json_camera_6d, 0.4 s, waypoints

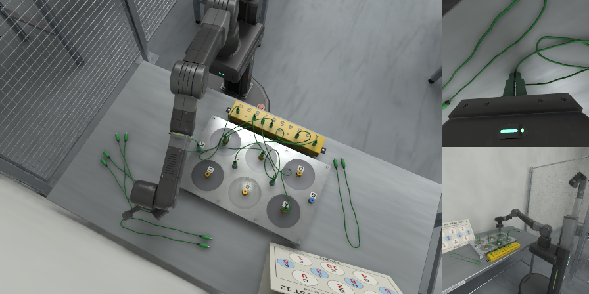R -231 227 1185, 0 38 93, -66 -70 29, 2. Base. Camera 1195, 0 -38 -93
{"arm": {"position": [-0.231, 0.227, 1.185], "rotation": [-0.755, 0.608, -0.246, -0.655, -0.699, 0.287], "gripper": 0.002}, "base": [0.000, 0.000, 0.000]}

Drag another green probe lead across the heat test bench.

{"arm": {"position": [-0.231, 0.224, 1.177], "rotation": [-0.755, 0.608, -0.246, -0.655, -0.698, 0.288], "gripper": 0.000}, "base": [0.000, 0.000, 0.000]}
